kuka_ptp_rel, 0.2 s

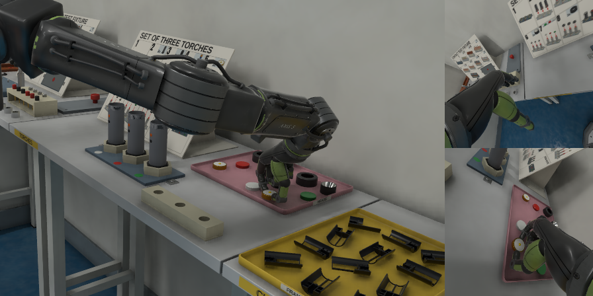R joints 19 77 -27 67 119 -66 -79, 406 -541 6, 0 0 -100, 65 76 0, 16, tips 18 24 107, 17 68 108, 6 43 69, -9 40 61, -21 39 56. L joints 87 67 -77 140 62 -86 72, 390 215 182, 0 -1 -100, -100 0 0, 96, tips 15 12 123, 21 -106 124, 4 -106 125, -13 -107 122, -28 -104 102. Torso joints 380. Base. Camera -523 -881 422, 85 42 -31, 46 -88 7

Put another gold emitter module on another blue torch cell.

R: PTP_REL {A1 -1.31, A2 2.75, A3 0.88, A4 2.87, A5 1.68, A6 0.26, A7 1.58}
R: GRIP(1.8)
R: SET_middle({middle_x 0.0, middle_y 0.0, middle_z -1.8})
R: SET_ring({ring_x -0.5, ring_y -0.1, ring_z -1.3})
R: SET_little({little_x 0.0, little_y 1.0, little_z -0.9})
